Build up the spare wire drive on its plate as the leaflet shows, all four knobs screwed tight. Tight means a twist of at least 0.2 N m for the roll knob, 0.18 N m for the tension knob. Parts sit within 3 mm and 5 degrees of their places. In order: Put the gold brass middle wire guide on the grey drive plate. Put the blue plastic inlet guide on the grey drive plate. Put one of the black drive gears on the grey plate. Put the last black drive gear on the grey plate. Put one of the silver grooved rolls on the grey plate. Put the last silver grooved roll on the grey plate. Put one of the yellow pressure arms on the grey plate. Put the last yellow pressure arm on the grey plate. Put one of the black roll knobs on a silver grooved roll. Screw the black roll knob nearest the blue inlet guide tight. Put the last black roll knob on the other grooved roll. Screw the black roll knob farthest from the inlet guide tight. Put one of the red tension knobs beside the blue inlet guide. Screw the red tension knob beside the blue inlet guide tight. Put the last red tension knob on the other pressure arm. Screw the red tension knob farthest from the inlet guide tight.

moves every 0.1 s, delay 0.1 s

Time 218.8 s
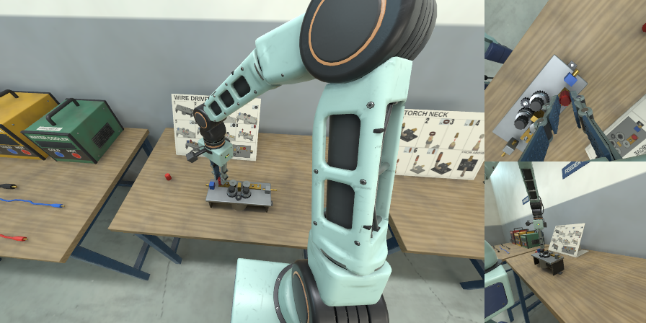C550 R479639348500600500429500570022e529514302

R500500500500555499500
R500500500500555499500
R500500500500554499500
R500500500500554500500
R500500500500555500500
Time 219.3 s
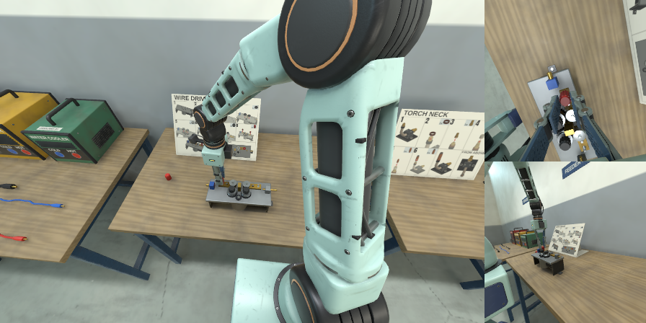C550 R479639348500600500525500597022e523512298

R500500500500555499500
R500500500500554499500
R500500500500554500500
R500500500500553500500
R500500500500555499500
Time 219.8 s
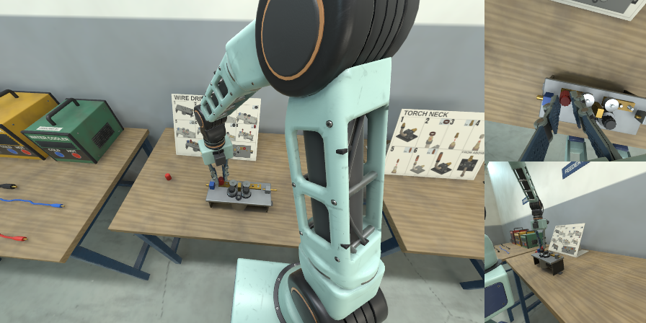C550 R479639348500600500596500528022e517511294

R500500500500555499500
R501500500501554499500
R501500500501555499500
R501500500500554500500
R501500500500555500500
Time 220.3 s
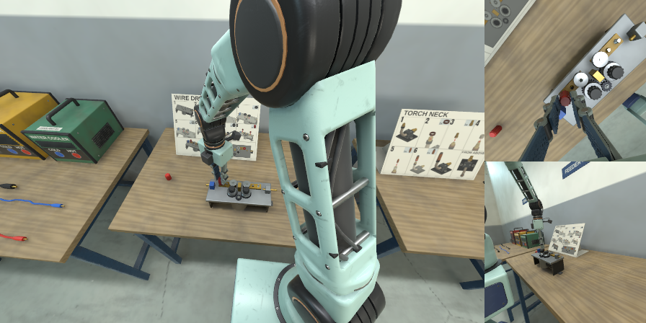C550 R479639348500600500573500431022e512511291

R501500500500555499500
R501500500500555499500
R501500500500554499500
R501500500500550499510
R501500501500533499507
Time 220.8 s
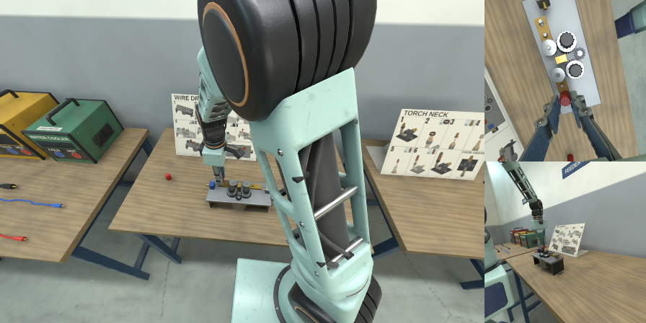C550 R479639348499600500478500402022e506512287

R501500500500509499500
R500500500500479500500
R499500500500456500500
R500500500500447500500
R500500500500444501500
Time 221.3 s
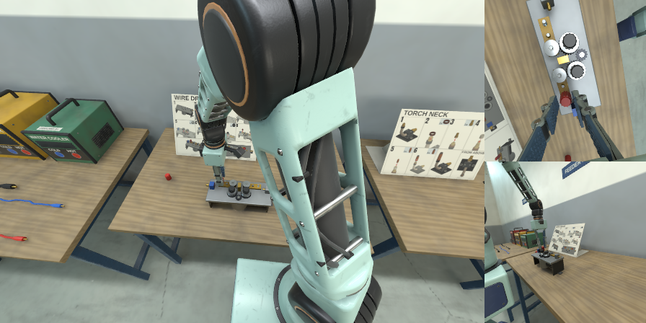C550 R479639348500600500502500400029e506512288

R500500500500444501500
R500500500500445500500
R499500500499446500500
R499499500499446500500
R500500500500445500500
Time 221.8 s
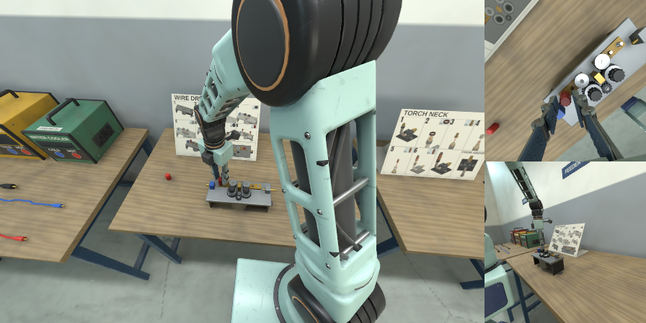C550 R479639348500600500588500452029e512511291

R500500500500445501500
R500500500499445501500
R500500500500446500500
R500500500500446500500
R500500499500446500500
